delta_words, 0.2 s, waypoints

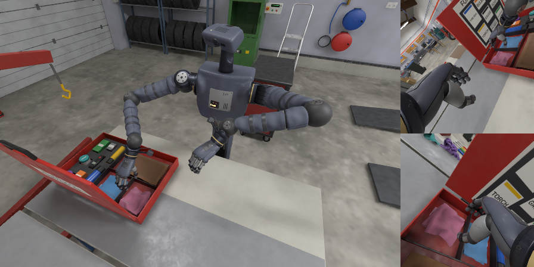R -352 836 546, -3 100 -7, -39 -7 -92, 63, tips 15 9 124, 21 86 125, 4 88 125, -13 87 122, -27 88 109. L -3 664 522, -15 98 -9, 83 18 52, 39, tips 15 -20 124, 21 -74 125, 4 -74 126, -13 -74 122, -27 -77 109. Base. Camera 982, 1 67 74, 100 -1 0

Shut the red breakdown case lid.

R left 10 up 39 away 5 tipnear 2 ccw 1 tipleft 1 close 5t500501500i500497500m500498500r500498500l500499500 L right 0 open 1t500500500i500500500m500500500r500500500l500500500 B500500500
